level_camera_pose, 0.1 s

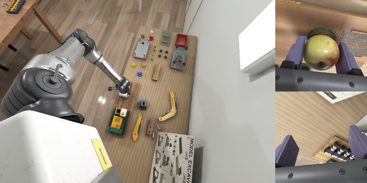R 30 727 -314, -1 100 -2, 50 -1 -86, 94. L -93 886 321, 0 100 0, 25 0 97, 56. Base. Head 61 69. Camera 937, 0 93 36, 100 0 0
R508682172499600498550499414094 L477722330500600500525500597056 B500500500 E500500

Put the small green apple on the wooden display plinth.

R508682172499600499550499414094 L477723330500600500525500597052 E499500
